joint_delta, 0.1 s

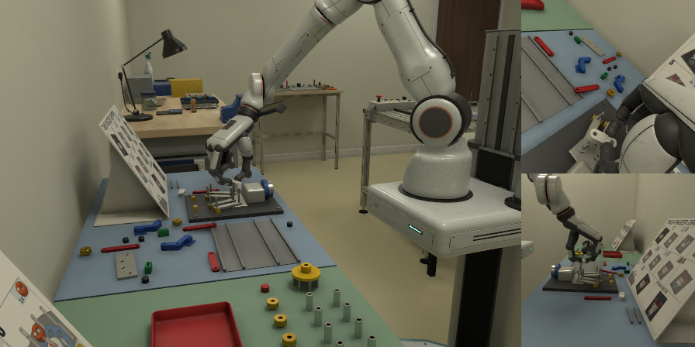R joints 50 23 111 37 56 -117, 494 -295 891, -3 9 -100, 95 30 0, 1, tips 25 50 154, 26 81 156, 9 64 89, -14 61 79, -31 60 72. Torso joints 505. Base. Camera 765 870 1264, -28 -92 -28, -96 29 -2

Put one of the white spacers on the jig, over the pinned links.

R505503500504498508499t501511495i502488493m500500500r500500499l501500500 B500500500
